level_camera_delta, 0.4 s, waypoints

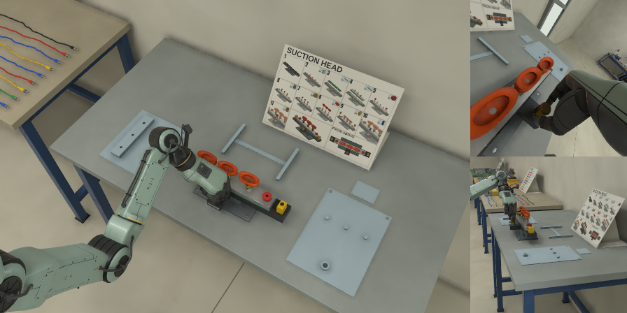R -104 1214 739, 0 100 0, 91 0 -41, 16, tips 19 32 149, 21 80 150, 8 54 76, -14 52 67. Base. Camera 1326, -3 81 59, 100 4 0

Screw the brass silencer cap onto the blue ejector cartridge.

R515499481500500500505t500496500i499504500m499499511r500498511 B500500500
